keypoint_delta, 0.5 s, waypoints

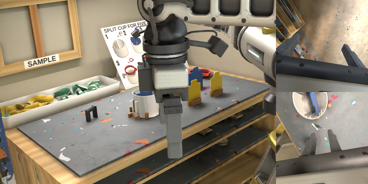R 48 357 1257, -2 100 -7, -62 4 78, 30. L 34 257 523, 0 100 0, 4 0 -100, 110. Base. Camera 1377, -2 33 94, 100 7 0

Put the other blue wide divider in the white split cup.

R632515630504501513504498513 L500500500 B500500500
